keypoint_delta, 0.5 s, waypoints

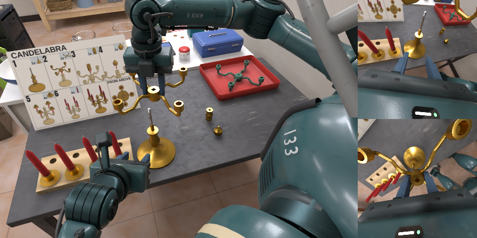R -78 367 469, 0 100 0, 100 0 -8, 35. L -118 448 312, 12 58 81, 99 0 -14, 44. Base. Camera 635, -2 71 70, 100 3 0

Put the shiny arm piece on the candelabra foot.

R481516491534499499464499504 L500500500
